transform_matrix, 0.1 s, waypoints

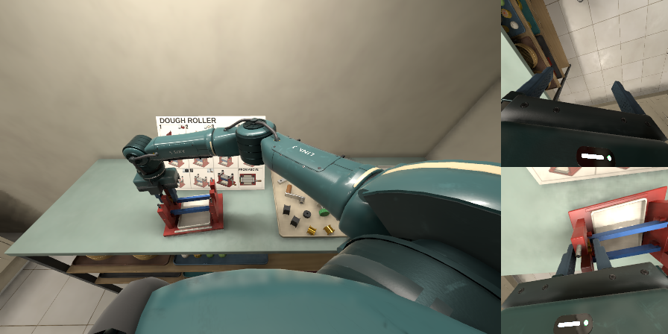R 539 20 93, 1 0 -100, -39 -92 0, 31. L 275 419 253, 0 0 -100, -50 87 0, 110. Base. Head -31 43. Camera 100 -43 562, 62 -38 -69, -52 -86 0
right matrix: 0.922 -0.387 0.010 0.539 -0.387 -0.922 -0.004 0.020 0.011 0.000 -1.000 0.093; gripper: 0.031
left matrix: -0.865 -0.501 0.004 0.275 -0.501 0.865 -0.002 0.419 -0.002 -0.003 -1.000 0.253; gripper: 0.110
base: 0.000 0.000 0.000
head: -0.542 0.755

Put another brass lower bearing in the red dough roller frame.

right matrix: 0.922 -0.386 0.004 0.539 -0.386 -0.922 0.003 0.020 0.003 -0.004 -1.000 0.098
left matrix: -0.868 -0.497 -0.003 0.274 -0.497 0.868 0.002 0.419 0.002 0.003 -1.000 0.253
head: -0.529 0.757
